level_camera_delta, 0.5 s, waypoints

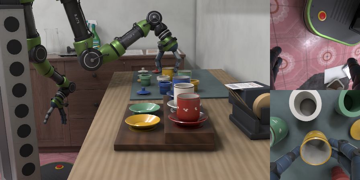R 149 260 1481, 0 100 0, -88 0 47, 50, tips 0 -33 145, 12 34 147, -12 33 146. L -509 630 1859, -15 95 -26, -55 -30 -78, 126, tips 0 75 145, 12 -74 147, -12 -74 147. Base. Camera 1114, -1 23 97, 100 3 0

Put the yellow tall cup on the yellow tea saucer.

R493422466499508500485t500515497i500486497m500487497 B500500500
